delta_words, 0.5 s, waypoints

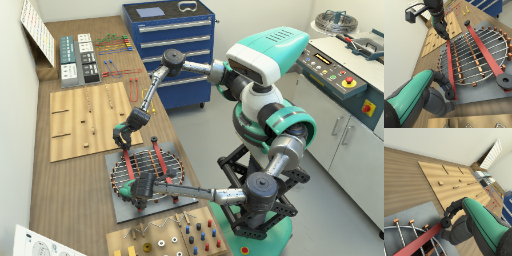R -278 903 1003, 0 100 0, -78 0 63, 31, tips 16 23 124, 24 69 125, 6 70 125, -10 41 57, -22 41 51. L -173 900 700, 1 100 -1, 60 -1 -80, 31, tips 15 -25 124, 23 -71 125, 6 -70 125, -10 -41 57, -22 -42 51. Base. Camera 965, 1 63 78, 100 -1 0

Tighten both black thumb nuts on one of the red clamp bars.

R left 1 away 1 ccw 53 open 9t499496500i500505500m500504500r500499507l501498509 L away 1 ccw 53 tipleft 1 open 8t500505501i500498500m500496500r500501508l501503509
